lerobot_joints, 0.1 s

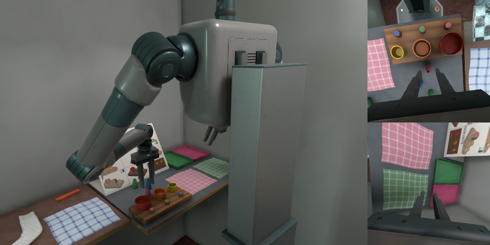R joints -4 27 2 124 27 -91 99, 500 -355 168, 43 6 -90, 90 8 44, 28. L joints 31 25 -65 107 39 -97 73, 445 96 77, -1 0 -100, -12 99 0, 46. Torso joints 942. Base. Camera -494 591 658, 76 -59 -26, -61 -79 -2
{"right_j1.pos": -3.6, "right_j2.pos": 26.8, "right_j3.pos": 1.6, "right_j4.pos": 123.9, "right_j5.pos": 27.1, "right_j6.pos": -91.3, "right_j7.pos": 98.9, "right_grip.pos": 22, "left_j1.pos": 31.1, "left_j2.pos": 25.4, "left_j3.pos": -64.8, "left_j4.pos": 107.0, "left_j5.pos": 39.1, "left_j6.pos": -96.7, "left_j7.pos": 73.1, "left_grip.pos": 36, "t1.pos": 941.7, "forward.pos": 0.0, "left.pos": 0.0, "turn_left.pos": 0.0}

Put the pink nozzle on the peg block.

{"right_j1.pos": -3.5, "right_j2.pos": 26.8, "right_j3.pos": 1.6, "right_j4.pos": 123.9, "right_j5.pos": 27.1, "right_j6.pos": -91.3, "right_j7.pos": 98.9, "right_grip.pos": 22, "left_j1.pos": 30.9, "left_j2.pos": 25.4, "left_j3.pos": -65.0, "left_j4.pos": 106.6, "left_j5.pos": 38.7, "left_j6.pos": -96.2, "left_j7.pos": 73.0, "left_grip.pos": 36, "t1.pos": 941.7, "forward.pos": 0.2, "left.pos": 0.1, "turn_left.pos": 0.0}
